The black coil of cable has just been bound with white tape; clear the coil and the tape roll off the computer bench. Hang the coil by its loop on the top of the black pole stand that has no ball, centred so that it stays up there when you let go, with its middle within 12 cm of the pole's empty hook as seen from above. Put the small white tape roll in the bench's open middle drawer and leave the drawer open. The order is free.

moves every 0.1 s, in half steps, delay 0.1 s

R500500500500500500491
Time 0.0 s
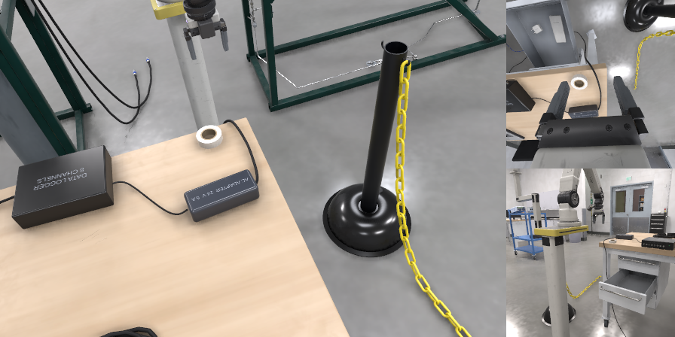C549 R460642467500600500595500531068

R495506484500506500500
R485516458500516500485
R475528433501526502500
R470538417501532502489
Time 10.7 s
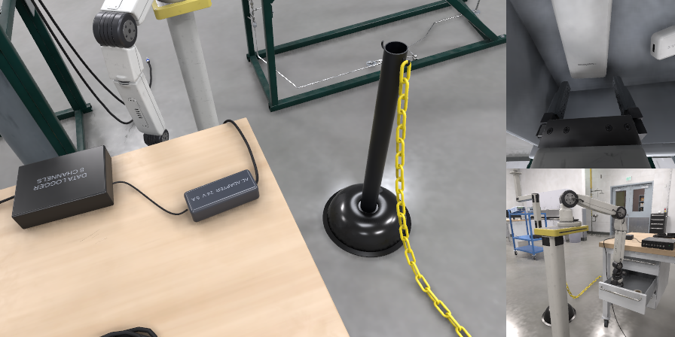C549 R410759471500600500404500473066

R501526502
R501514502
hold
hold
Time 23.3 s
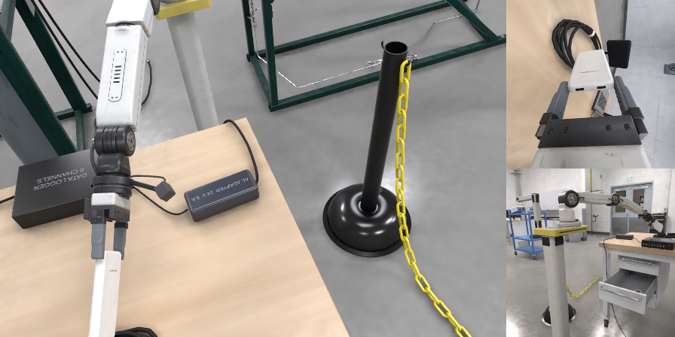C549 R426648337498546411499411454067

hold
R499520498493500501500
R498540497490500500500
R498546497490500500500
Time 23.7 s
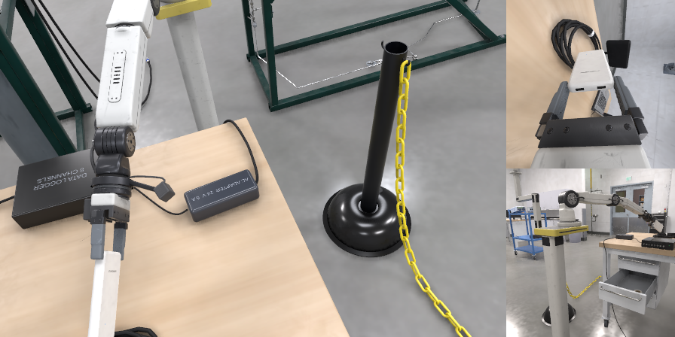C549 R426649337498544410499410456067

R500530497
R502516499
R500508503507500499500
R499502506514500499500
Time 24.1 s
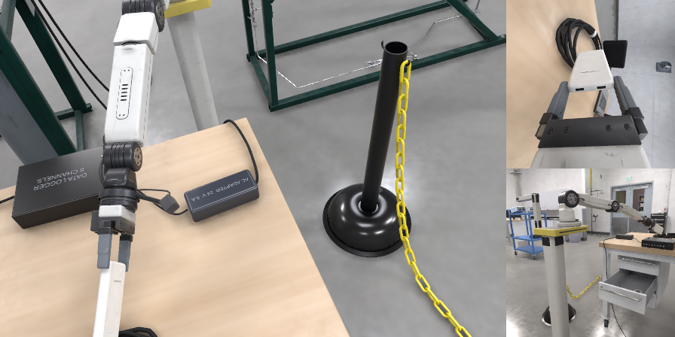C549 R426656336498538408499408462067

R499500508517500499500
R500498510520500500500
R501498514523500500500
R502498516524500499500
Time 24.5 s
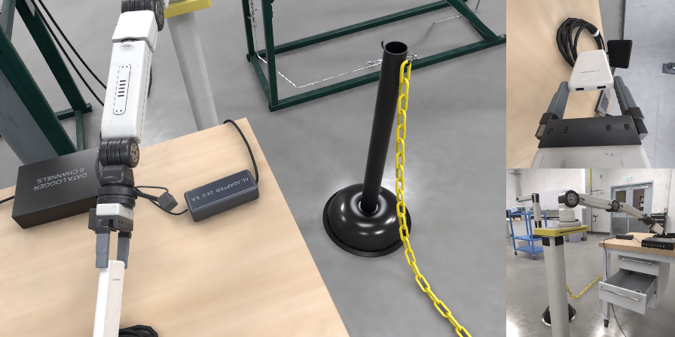C549 R426654337498545411499411455068

R503498520524500499500
R503500523524500499500
R503502523524500499500
R502506519
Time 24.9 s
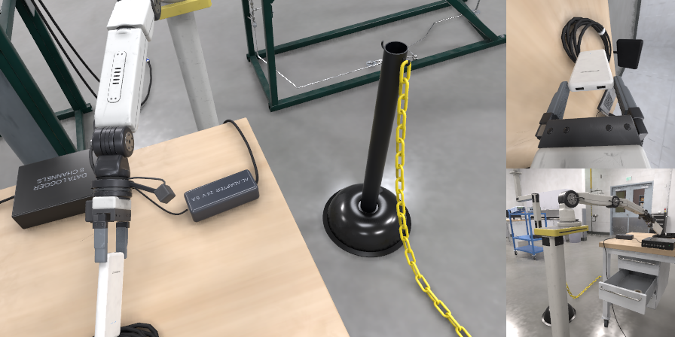C549 R426652340498555417498417445067

R500510513513500500500
R500512510
hold
hold
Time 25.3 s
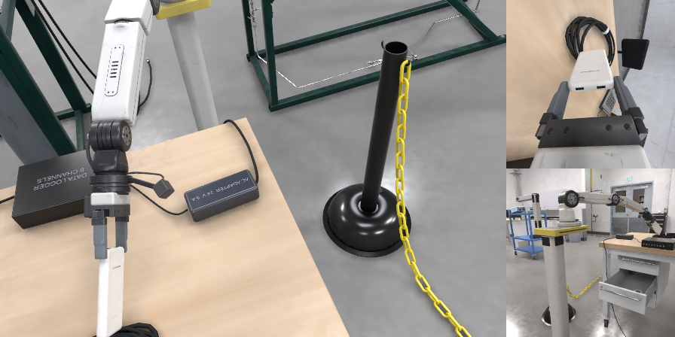C549 R426651341498559419498419441067

R499502506503500500500
R500490503497500500500
R498482501493500501500
R499478496486500501500
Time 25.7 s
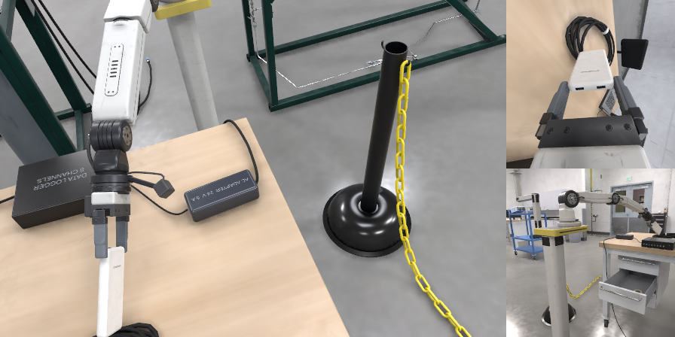C549 R426651341498558419498419442067

R499494488480500500500
R499512483478500502500
R498526484483500501500
R500528487487500500500
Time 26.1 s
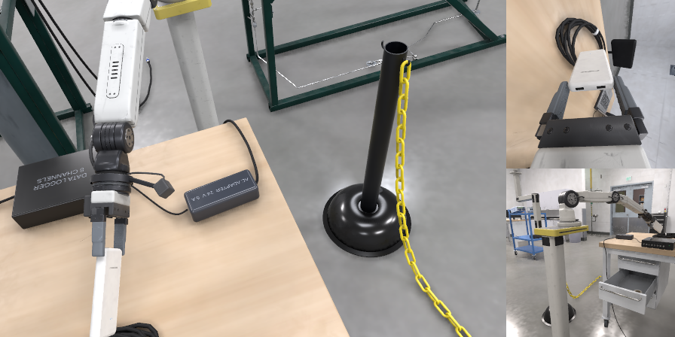C549 R426650339498548412499412452067

R501528492492500499500
R502524496
R502518499500500500500
R501514502504500502500
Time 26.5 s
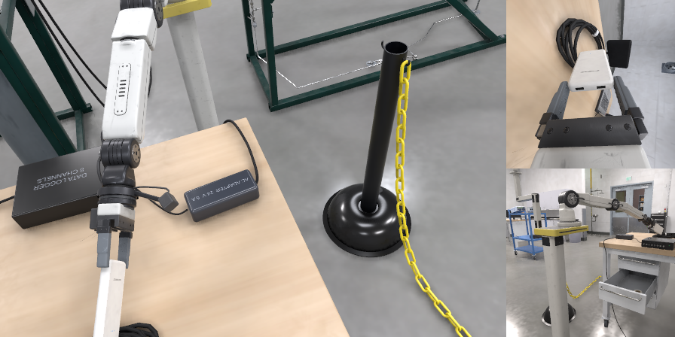C549 R426656337498543410499410457067

R501512504506500501500
hold
hold
R501510507509500498500
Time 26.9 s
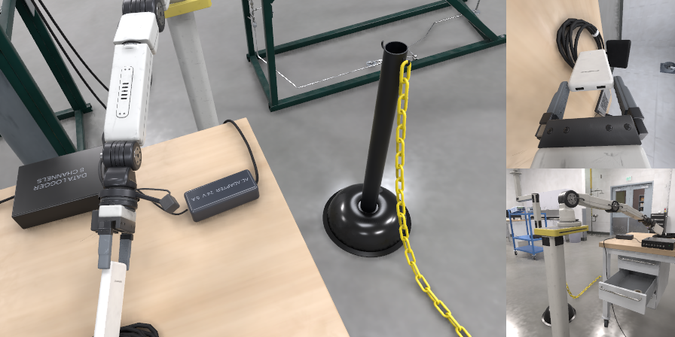C549 R426656337498542409499409458067

R501510507510500500500
R500508510513500500500
R500508510514500499500
R501506512517500499500
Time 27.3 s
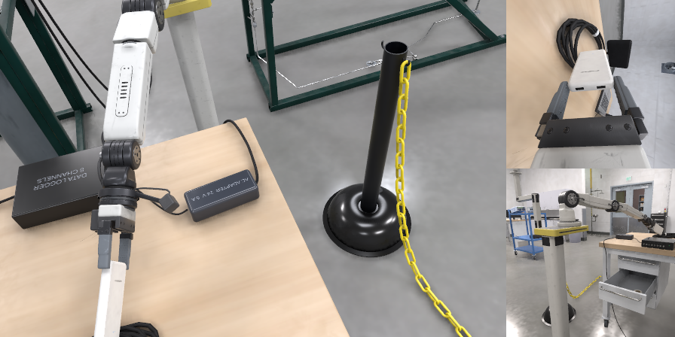C549 R426656337498543410499410457068

R500504513517500499500
R501502514520500500500
R501500517520500500500
R501498517520500500500
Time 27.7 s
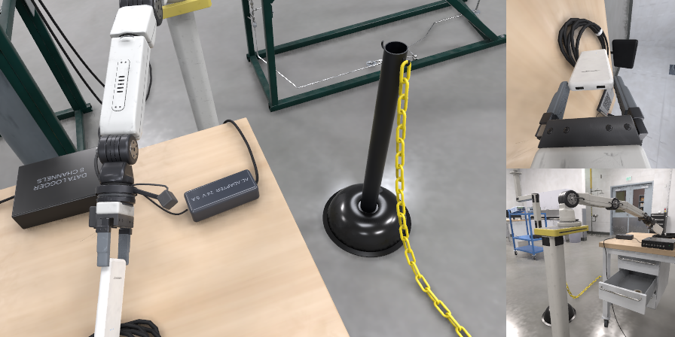C549 R426655338498550413498413450068

R501498517522500498500
R499500518523500500500
R499502518521500501500
R498508514516500500500
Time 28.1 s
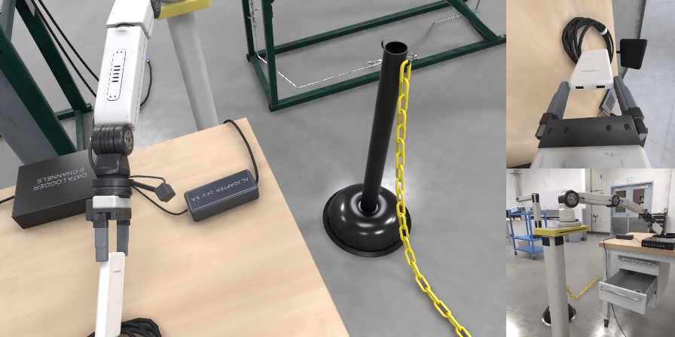C549 R426652340498558418498418442068

hold
hold
R500498510506500501500
R501482512504500499500
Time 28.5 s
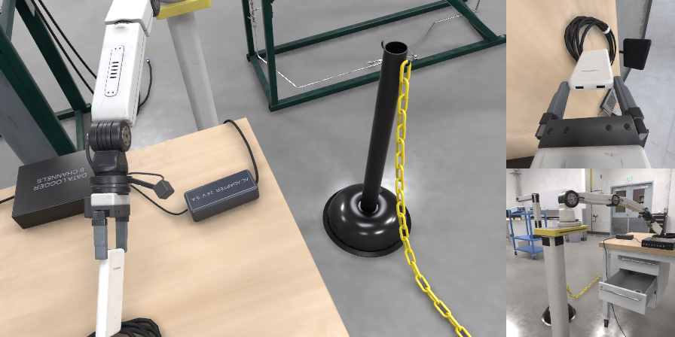C549 R426651341498560420498420440068

R500462516512500499500
R498450517517500499500
R498460530527500499500
R500474538533500500500
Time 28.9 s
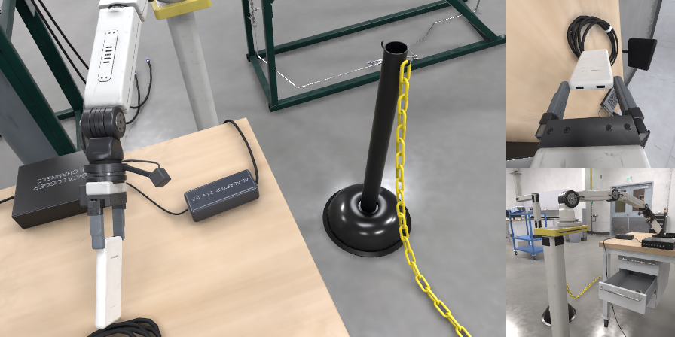C549 R426645344498567426498426433068

R503486543533500500500
R505496545533500500500
R503506543530500499500
R499516541524500499500
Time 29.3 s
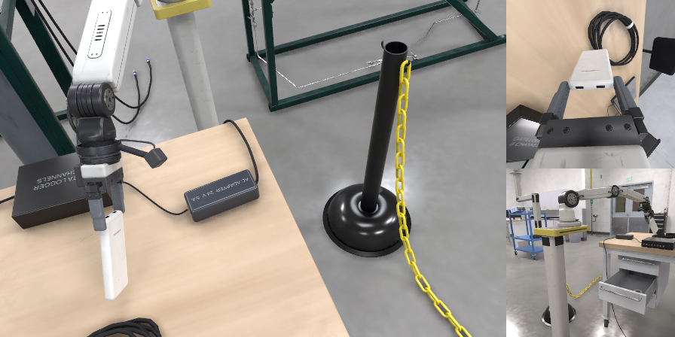C549 R426642354499583445498445417068

R499524534519500498500
R499526528514500499500
R499526518508500501500
R501520507503500500500
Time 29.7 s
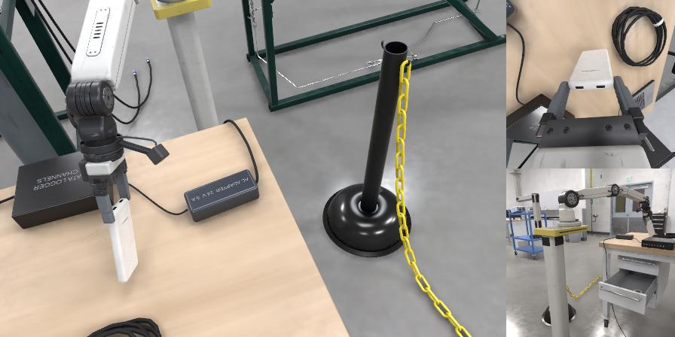C549 R426646362500591459497459409068

R501512502
R500504500500500500500
hold
hold
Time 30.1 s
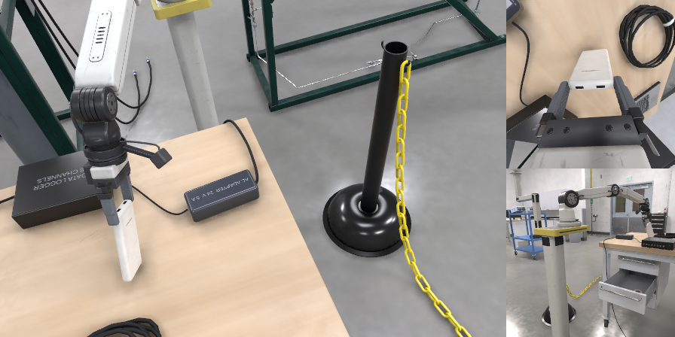C549 R426649363499592460498460408068

hold
R500498500500500500508
hold
R500500497
R502502493497500500500
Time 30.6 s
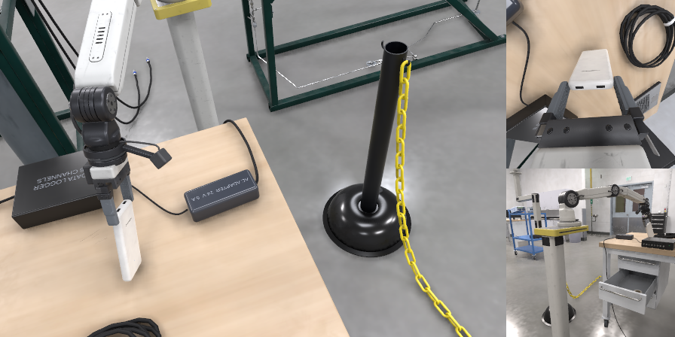C549 R426649363499592461498461408068

R502502493
R501502494497500500500
R499504493497500500500
hold
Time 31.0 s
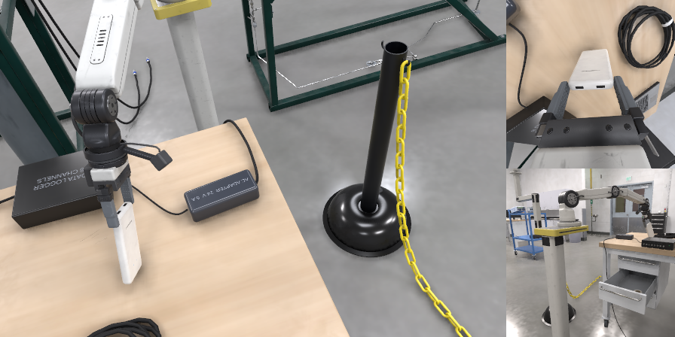C549 R427650361499591459497459409068

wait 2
R500504500500500500509
hold
R500506497498500501500
R501508494
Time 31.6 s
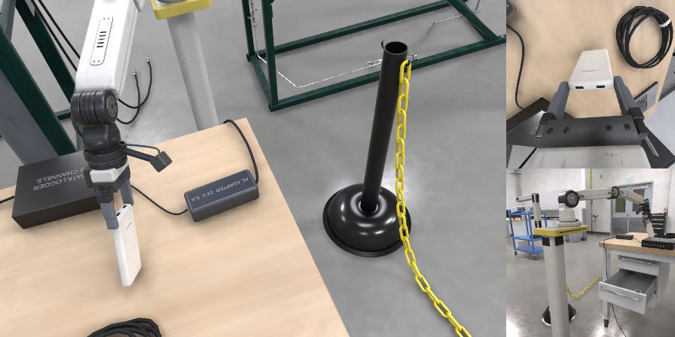C549 R426650361500591458497458409068

R499508493497500500500
R499506493496500501500
R501506492496500501500
R502504493
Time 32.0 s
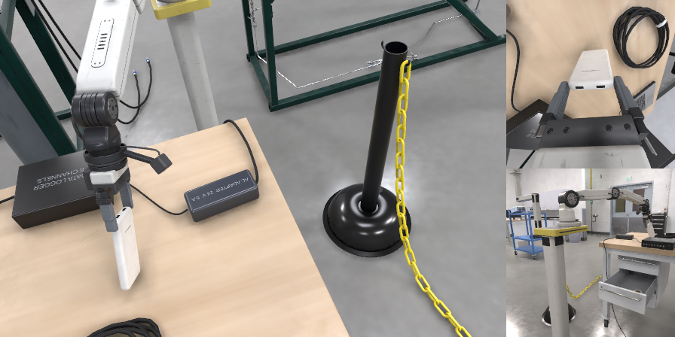C549 R426650359499590456498456410068

hold
R502504499
hold
hold
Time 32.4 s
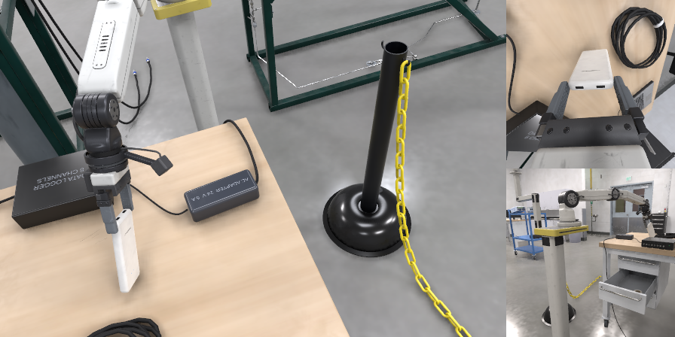C549 R427650358499589455498455411068

hold
R496488508504500499490
R491474517512500499500
R484466522517502499500
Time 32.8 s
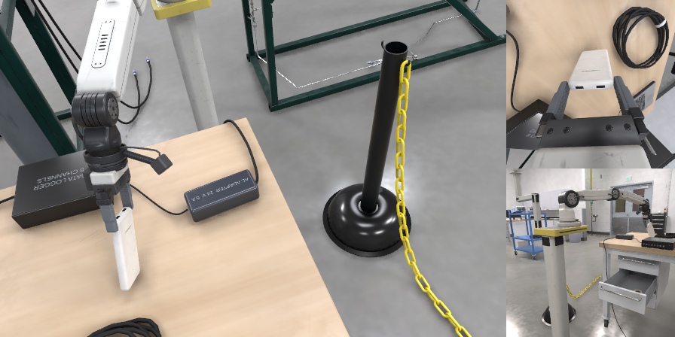C549 R426649360499591458498458409068

R482472529522504498500
R477478539524504499500
R472484552527506499500
R470490562530506499500
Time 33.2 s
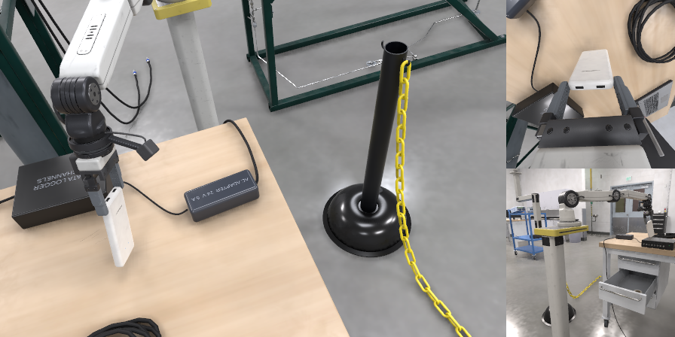C549 R422644367499596473495473404068

R473500567530504499500
R480510562526504497500
R486514554522504498500
R489516541516502498500
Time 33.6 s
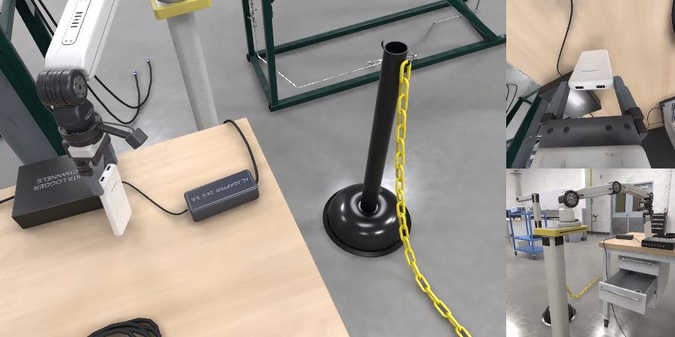C549 R417644381500600494491494401068

R495516527509500498500
R498516514
R501508504
hold
